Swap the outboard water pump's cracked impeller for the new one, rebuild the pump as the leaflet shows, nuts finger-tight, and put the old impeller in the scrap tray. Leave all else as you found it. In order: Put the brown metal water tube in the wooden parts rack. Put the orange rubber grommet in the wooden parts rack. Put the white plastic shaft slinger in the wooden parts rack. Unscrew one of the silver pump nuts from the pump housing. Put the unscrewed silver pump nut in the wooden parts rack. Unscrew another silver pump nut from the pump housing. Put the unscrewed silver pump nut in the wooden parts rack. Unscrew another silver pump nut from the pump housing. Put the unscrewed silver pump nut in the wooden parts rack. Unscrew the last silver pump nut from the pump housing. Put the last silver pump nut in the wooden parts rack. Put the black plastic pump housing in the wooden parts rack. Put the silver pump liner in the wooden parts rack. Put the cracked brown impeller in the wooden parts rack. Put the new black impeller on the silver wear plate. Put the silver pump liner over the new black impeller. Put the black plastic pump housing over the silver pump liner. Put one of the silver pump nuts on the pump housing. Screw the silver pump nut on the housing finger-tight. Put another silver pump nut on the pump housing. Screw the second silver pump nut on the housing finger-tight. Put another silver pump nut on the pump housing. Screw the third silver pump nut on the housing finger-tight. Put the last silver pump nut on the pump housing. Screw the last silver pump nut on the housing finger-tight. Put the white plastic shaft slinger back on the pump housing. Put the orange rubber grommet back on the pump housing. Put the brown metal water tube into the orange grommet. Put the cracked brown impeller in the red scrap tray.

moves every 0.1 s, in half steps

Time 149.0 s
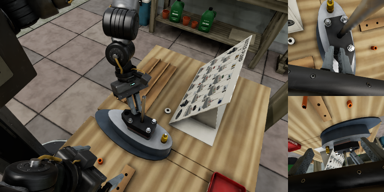C551 R478621292535581547420500559110e433558201 L498632341526590465420500440012e492546420

L502498500500458500500
L502496500500458500500e511470443
L504496501500458500500
L504494501500458500500
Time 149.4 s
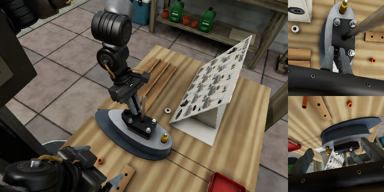C551 R478621292535581547420500559110e433558201 L499632341535590474441500419012e494541409

L504494501500458498500
L504494501500456498500
L502494500500456498500
L502494500500458498500e496470431
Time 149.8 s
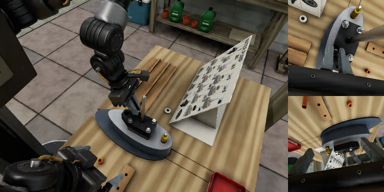C551 R478621292535581547420500559110e433558201 L499632341541590486468500405012e495537395

L502494500500458498500
L502494500500458498500
L502494500500460498500
L502494500500474498500
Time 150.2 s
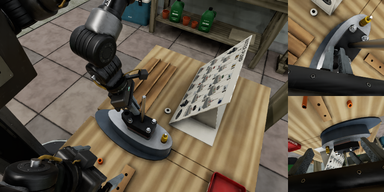C551 R478621292535581547420500559110e433558201 L499632341543590499496500400012e494533383

hold
hold
hold
L502494500500500498514
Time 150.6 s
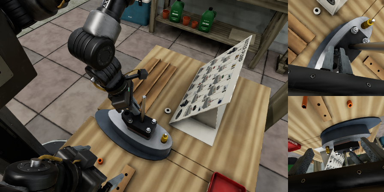C551 R478621292535581547420500559110e433558201 L499632341543590501501500400012e493533381

L502494500500500498510
hold
L500496500
L500500500500510500500
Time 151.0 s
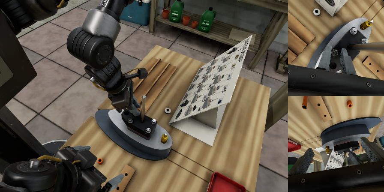C551 R478621292535581547420500559110e433558201 L499631341544590500500500400022e493532381

L500502498500526500500
L500504500500536500500
L498502502500542500500e505512557
L498502500500544502500
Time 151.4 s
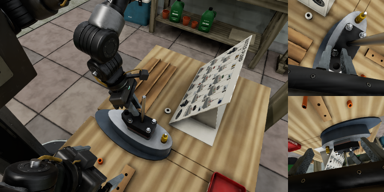C551 R478621292535581547420500559110e433558201 L499632341543590489475500403022e494534389

L498502498500542500500
L498502498500542500500
L500500498500542500500
L498500500500542500500
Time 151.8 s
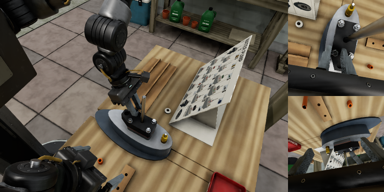C551 R478621292535581547420500559110e433558201 L499632341538590478448501415022e495539403

L498500500498542500500
L498500500498542500500
L500500500500544500500e484522564
L500500500500544500500
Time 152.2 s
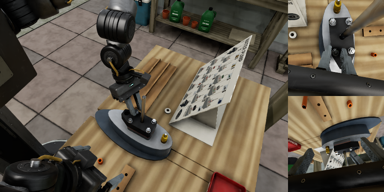C551 R478621292535581547420500559110e433558201 L499632341529590467425501434022e493544416

L500498500500542500500
L498500500500542502500
L496500499500542500500
L496500497500542500500
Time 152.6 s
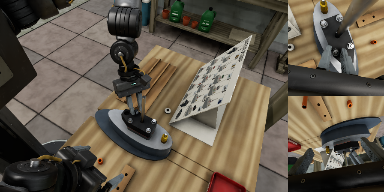C551 R478621292535581547420500559110e433558201 L498632341518590460409500459022e490548425

L496500499500542500500
L498500500500542500500e493506517
L498500500500542500500
L498500500498542500500
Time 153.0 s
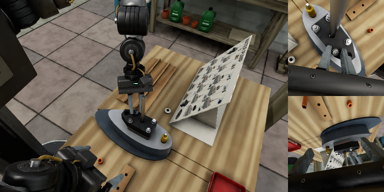C551 R478621292535581547420500559110e433558201 L498632340506590457401500487022e489550428

L498500500500544502500
L498500500500544500500
L498500500500542500500
L498502502500540500500e504492486
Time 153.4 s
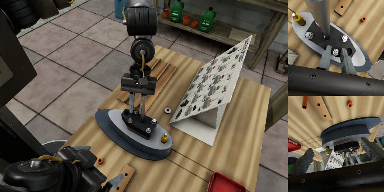C551 R478621292535581547420500559110e433558201 L498632340492590457402500518022e489551428

L498502502500542500500
L498500500500542500500
L498498500500542500500
L500498502500532500500
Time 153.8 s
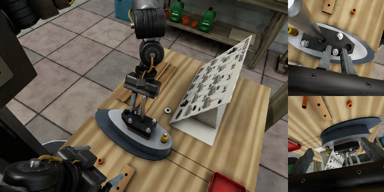C551 R478621292535581547420500559110e433558201 L497632341480590461411500545022e490549424

L500500502500518500500
hold
hold
hold
L500500500500500500478
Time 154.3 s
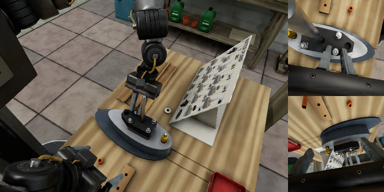C551 R478621292535581547420500559110e433558201 L497633341478590462413500549022e491549423

hold
hold
hold
L498502500502496500500
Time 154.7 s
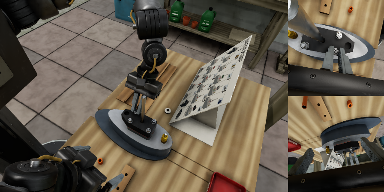C551 R478621292535581547420500559110e433558201 L497632341479590462413500549012e491548423

L498500498500482500500
L498500498500468500500
L500500498500460502500
L500500498500458502500
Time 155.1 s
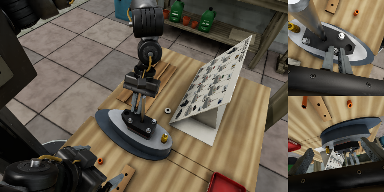C551 R478621292535581547420500559110e433558201 L498632341486590459405500533012e490550426

L500500498500458500500
L503500496500458500500e496498512
L503498496500458502500
L503498496500456500500
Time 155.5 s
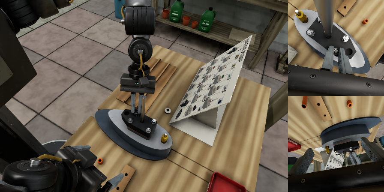C551 R478621292535581547420500559110e433557201 L498632341499590457400500503012e489550429

L503498496500458500500
L503498496498458500500
L503498496498458500500
L505498497498458500500
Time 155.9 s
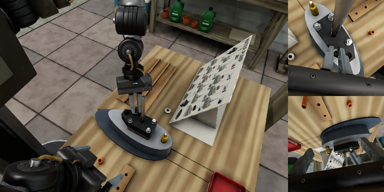C551 R478621292535581547420500559110e433558201 L498632341512590458404500474012e489550428

L505498497500458500500e508484477
L505498497500458500500
L504496499498456500500
L504496499498456500500
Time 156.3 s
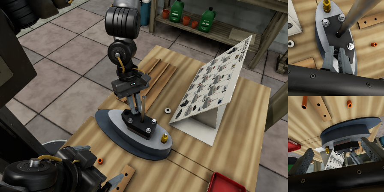C551 R478621292535581547420500559110e433558201 L498632341523590463416500446012e491547423

L504496499500458500500
L504496499500458500500
L502496498500458498500e513468441
L502496498500456498500
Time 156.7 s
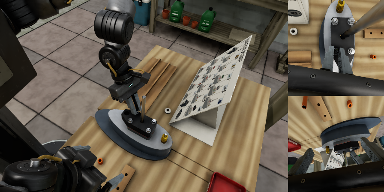C551 R478621292535581547420500559110e433558201 L498632341533590472435500424012e493543413

L502496498500458498500
L504496499500458500500
L504494499498458500500
L504494499498456498500
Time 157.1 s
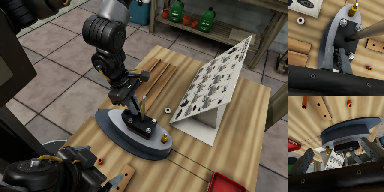C551 R478621292535581547420500559110e433558201 L498632341539590483460500408012e495538399

L504494499500458498500e497470427
L504494501500458498500
L504494501500458498500
L504494501500460498500
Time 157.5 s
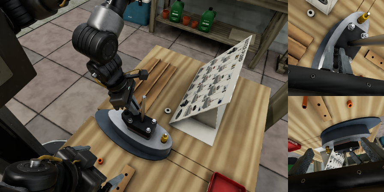C551 R478621292535581547420500559110e433558201 L499632341543590495489500401012e494533386

L504494499500474498500
L504494499500488498500
hold
hold
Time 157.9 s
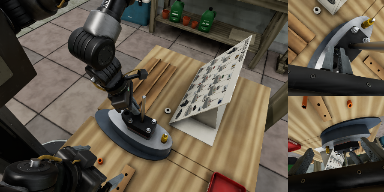C551 R478621292535581547420500559110e433558201 L499632341543590501501500400012e494533381

L504494499500500498514
L504494499500500498510
hold
hold
L500498500500504498500
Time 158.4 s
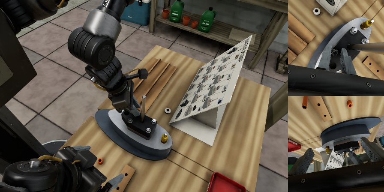C551 R478621292535581547420500559110e433558201 L499631341543590501501500400022e494532381

L500500500500518498500
L500502500500532500500
L498502502500540500500
L498500502500542500500
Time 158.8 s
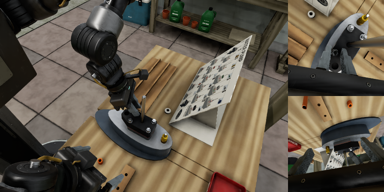C551 R478621292535581547420500559110e433558201 L499632341543590493482501402022e494534388

L498500500498542500500e500516567
L500500498498542500500
L498500498500542500500
L498500498500544500500
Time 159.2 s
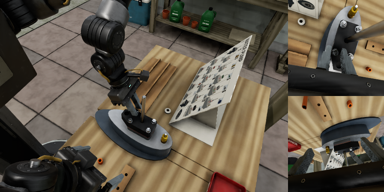C551 R478621292535581547420500559110e433558201 L499632341539590480455500411022e494538401

L500500498500544500500
L500500500500542500500
L498498498500542500500
L498500500500542502500
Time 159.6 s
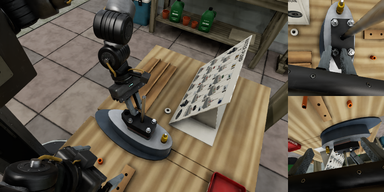C551 R478621292535581547420500559110e433558201 L499632341532590470430501428022e493544415

L498500500500542502500
L498500500498542500500e485516546
L498502498498542500500
L498500498500542500500
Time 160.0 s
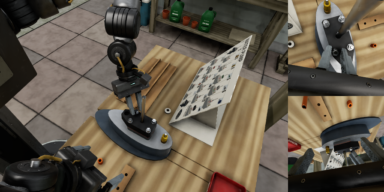C551 R478621292535581547420500559110e433558201 L498632340521590461412500452022e490548424

L498502500500542500500
L498500500500544500500
L498500502500544500500
L498500500500542500500
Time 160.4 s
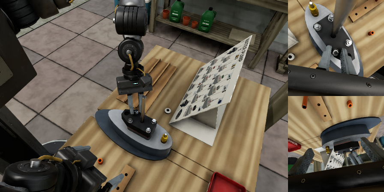C551 R478621292535581547420500559110e433558201 L498632340509590457402500481022e489550428

L498502500500542500500
L498502500500542500500
L498500502500542500500e501494494
L498500502500542500500
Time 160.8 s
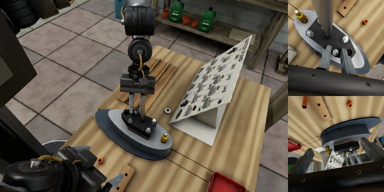C551 R478621292535581547420500559110e433558201 L498632340496590457401500510022e489551428

L498498502500542500500
L498498500500542500500
L498500500500542500500
L498500500500540500500
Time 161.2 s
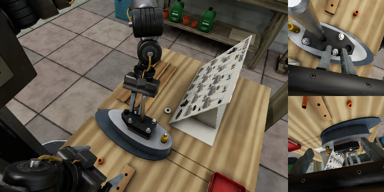C551 R478621292535581547420500559110e433558201 L497632341483590460408500539022e490549425

L498500500500526500500
hold
hold
hold
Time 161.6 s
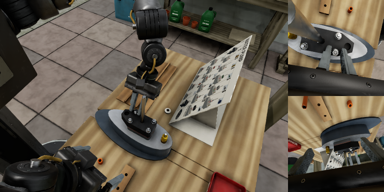C551 R478621292535581547420500559110e433558201 L497632341479590462413500549022e491549423

L500500500500500500478
hold
hold
hold
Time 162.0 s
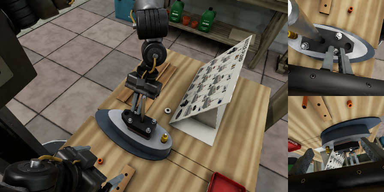C551 R478621292535581547420500559110e433558201 L497632341479590462413500549012e491549423

L498502500500490500500
L498500500500474500500
L498500500500462502500
L498500498500458502500e491502519
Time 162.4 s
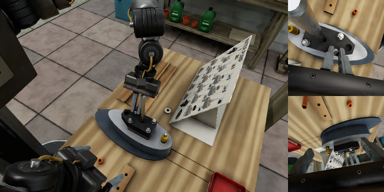C551 R478621292535581547420500559110e433558201 L497632340485590459407501536012e490550426

L500500498500458502500
L500500500500458502500
L500500500500456502500
L500498500500458500500
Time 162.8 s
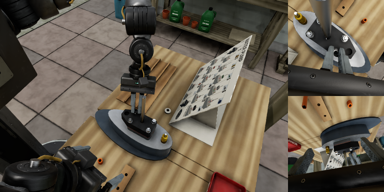C551 R478621292535581547420500559110e433558201 L498632340497590456400500507012e489550429

L500498500500458500500
L500496500500458502500
L500496500500458502500
L502498500500458500500
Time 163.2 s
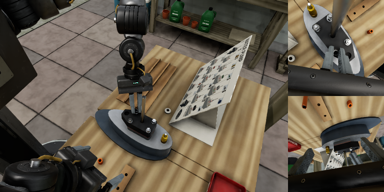C551 R478621292535581547420500559110e433558201 L498632340510590457403500477012e489550429

L502500500500458500500e507486481
L502500500500458500500
L502500500500458500500
L502500500500458500500
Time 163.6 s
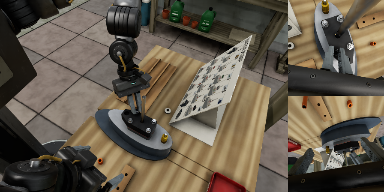C551 R478621292535581547420500559110e433558201 L498632341522590462414500449012e490548424

L502500500500458500500
L502498500502458500500
L500498502502458500500
L500498502500458500500e512466435
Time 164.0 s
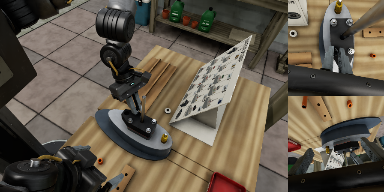C551 R478621292535581547420500559110e433558201 L499631341532590470432500427012e493544415

L500500500500456500500
L502500500500456500500
L500500500502458500500
L500500500502458498500
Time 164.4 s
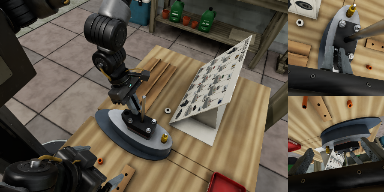C551 R478621292535581547420500559110e433558201 L499631341539590481457500410012e495538401

L500500502500458498500
L500498502500458500500
L502498502500458500500
L502500502500456500500
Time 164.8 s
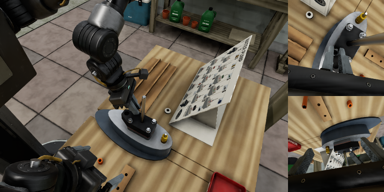C551 R478621292535581547420500559110e433557201 L499631341543590493485500401012e494534387

L500500502500466500500
L500500500500482500500
L500500500
hold
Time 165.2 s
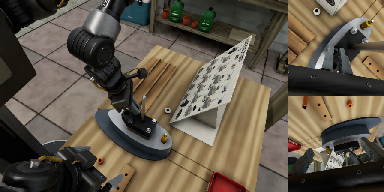C551 R478621292535581547420500559110e433557201 L499631341544590500501500400012e494533381

hold
L500496500
L500492500
L500490500
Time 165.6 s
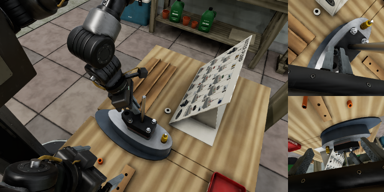C551 R478621292535581547420500559110e433557201 L499631341544590500501500400012e494532382

L500490502e492486501
L500492502
L498492500e489478494
L498492500
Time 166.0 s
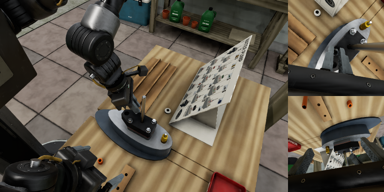C551 R478621292535581547420500559110e433558201 L499629342544590500501500400012e492529382

L500490500e489476492
hold
hold
hold
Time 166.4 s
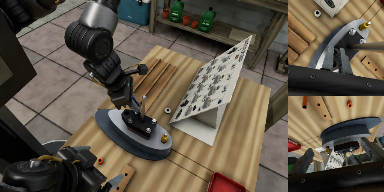C551 R478621292535581547420500559110e433558201 L499628342544590500501500400012e491526381

hold
L504498515
L509496532
L515494549500506500500
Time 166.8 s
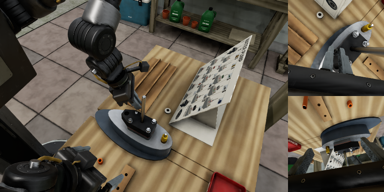C551 R478621291535581548420500559110e433558201 L500627345544590500500500400012e491526385

L521496558500512502500
L529508561502520502500
L535522560502524502500
L541536551500528502500e495572625
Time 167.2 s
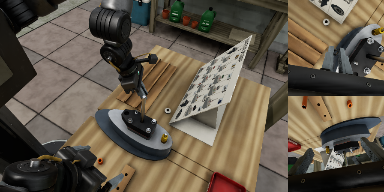C551 R478621292535581547420500559110e433558201 L506630357542591495486501401012e491531406

L544544543498528500500
L545552539498528500500
L545552535500528498500
L542556531500528498500
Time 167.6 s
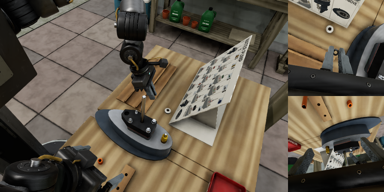C551 R478621292535581547420500559110e433558201 L516640365540591486467500406012e489546427

L540556526498528498500
L535562524498526498500
L528566518498522498500e484562538
L515566510498514498500
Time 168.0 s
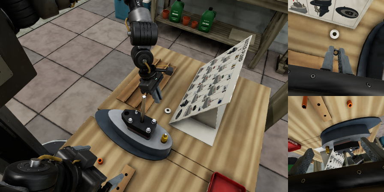C551 R478621292535581547420500559110e433558201 L522653369538590479452500412012e486559437

L505564505
L500554500
L496544497
L496528497
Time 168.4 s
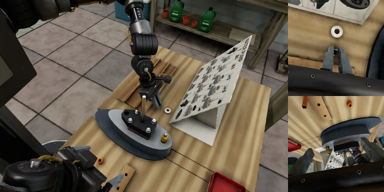C551 R478621292535581547420500559110e433558201 L522664370538590478451500413012e486567437

L498514498
hold
hold
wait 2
L500500500500500500514
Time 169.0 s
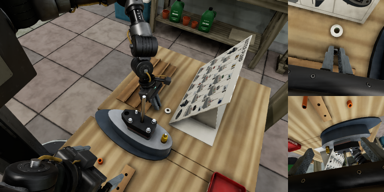C551 R478621292535581547420500559110e433558201 L522665369538590478451500413012e486568437

L500500500500500500511
hold
hold
hold
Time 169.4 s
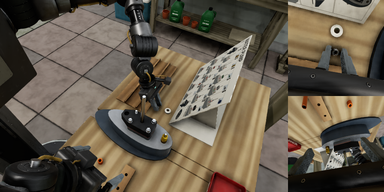C551 R478621292535581547420500559110e433558201 L522665369538590478451500413023e486568437

hold
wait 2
L500484500
L500468502
L498450502
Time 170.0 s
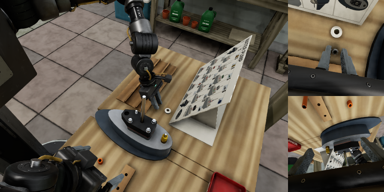C551 R478621292535581547420500559110e433558201 L522661370538590478451500413023e485566437

L496438501
L491428493
L482426485
L469426477
